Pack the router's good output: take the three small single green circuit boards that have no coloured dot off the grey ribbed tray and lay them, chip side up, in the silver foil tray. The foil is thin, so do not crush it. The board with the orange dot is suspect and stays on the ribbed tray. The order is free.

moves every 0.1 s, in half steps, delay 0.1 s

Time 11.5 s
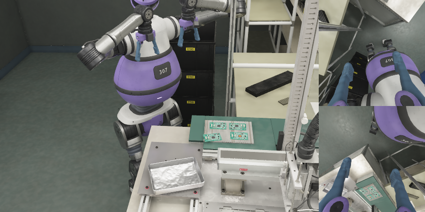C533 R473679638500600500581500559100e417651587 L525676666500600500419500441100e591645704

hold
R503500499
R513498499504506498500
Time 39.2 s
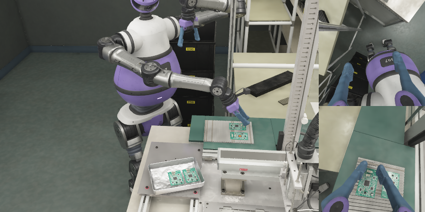C533 R583734570558581490484500401025e478686608 L525676666500600500419500441100e591645704

R498510499
R500520500
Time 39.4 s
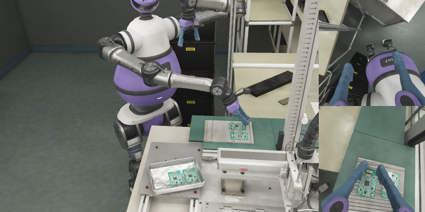C533 R583734570558581490484500401025e478686608 L525676666500600500419500441100e591645704

R500528500
R502528501
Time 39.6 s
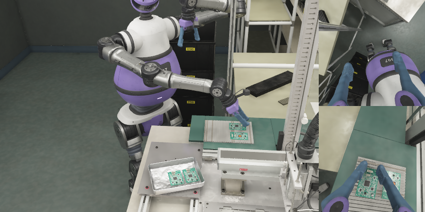C533 R583736570558581490484500401025e478687608 L525676666500600500419500441100e591645704

R502522501500502500500
R500518500
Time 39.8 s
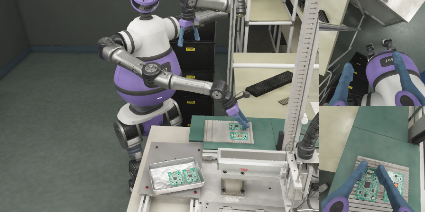C533 R583739570558581490484500401025e479689609 L525676666500600500419500441100e591645704

R500518500502500501500
hold
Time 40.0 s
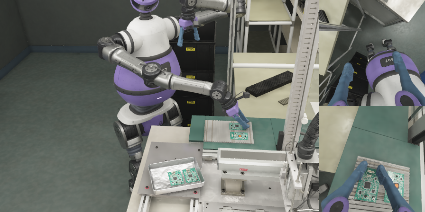C533 R583739570559580490483499401025e479689609 L525676667500600500419500441100e591645704

hold
R500518500501500503490
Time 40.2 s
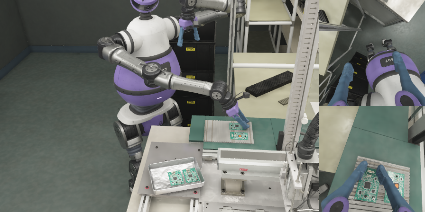C533 R583739570559580490483500401025e479689609 L525676667500600500419500441100e591645704

R500518500501500503490
R500518500502500501490
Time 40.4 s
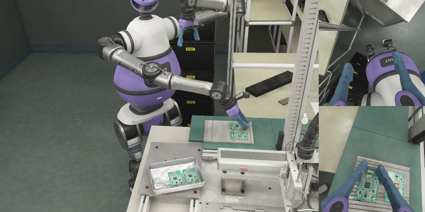C533 R583739570558581490483500401025e479689610 L525676667500600500419500441100e591645704

R498518499502500501491
hold
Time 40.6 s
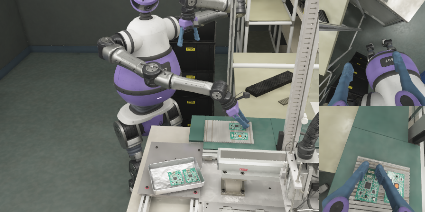C533 R584739570559580490483500401017e479689610 L525676667500600500419500441100e591645704

hold
hold
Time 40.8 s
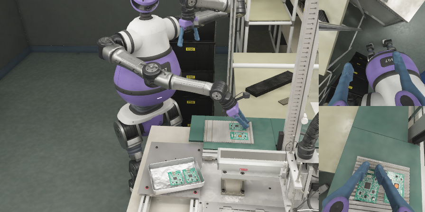C533 R584739570559580490483500401015e479689610 L525676667500600500419500441100e591645704

hold
hold
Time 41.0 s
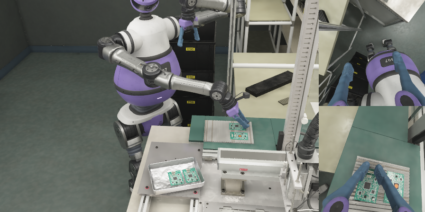C533 R584739570559580490483500401014e479689610 L525676667500600500419500441100e591645704

hold
R498500503
R497482501
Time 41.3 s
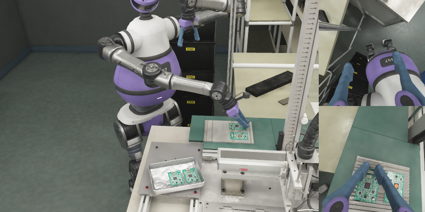C533 R583739570558580490483500401014e479689610 L525676667500600500419500441100e591645704

R488454489500502500500
R473436476500506500500
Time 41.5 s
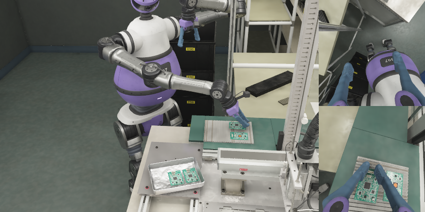C533 R583736570558581490483500401014e479688609 L525676666500600500419500441100e591646704

R449452455500516500500
R429476437500526500500
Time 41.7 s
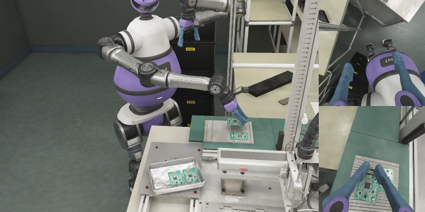C533 R579729566558581488479500402014e474685604 L525676666500600500419500441100e591645704

R421492428500532500500
R421498428502534501500
